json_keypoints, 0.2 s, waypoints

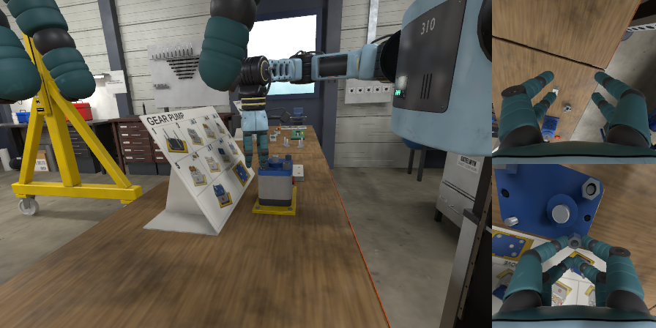R 420 -117 127, 1 -1 -100, -28 96 -1, 11, tips 18 -13 130, 19 15 130, -19 4 130, -19 -7 130. L 380 377 310, 0 0 -100, -96 -27 0, 57, tips 18 37 131, 19 -36 131, -19 -37 131, -19 37 131. Base. Camera 311 475 294, 21 -94 -27, -98 -21 -5
{"right": {"points": [419.2, -115.9, 247.4, 424.1, -131.7, 127.5, 415.5, -101.7, 127.2], "thumb": [18.1, -12.8, 130.1], "index": [18.6, 14.6, 130.4], "middle": [-18.6, 3.6, 129.6], "ring": [-18.6, -6.9, 129.9]}, "left": {"points": [380.1, 376.7, 429.8, 342.7, 366.4, 309.9, 416.9, 387.3, 309.7], "thumb": [18.3, 36.8, 130.8], "index": [18.6, -36.5, 131.1], "middle": [-18.6, -36.7, 131.3], "ring": [-18.6, 36.5, 131.2]}, "base": [0.0, 0.0, 0.000]}

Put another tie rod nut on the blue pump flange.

{"right": {"points": [418.6, -116.3, 247.2, 423.2, -131.6, 127.3, 414.9, -102.5, 127.1], "thumb": [17.6, -13.8, 130.1], "index": [18.6, 16.2, 130.4], "middle": [-18.6, 4.2, 129.6], "ring": [-18.6, -8.4, 129.9]}, "left": {"points": [379.7, 376.4, 430.0, 341.8, 365.8, 310.1, 417.1, 387.1, 309.9], "thumb": [18.3, 37.3, 130.8], "index": [18.6, -36.6, 131.1], "ring": [-18.6, 36.7, 131.2]}, "base": [0.0, 0.1, 0.000]}
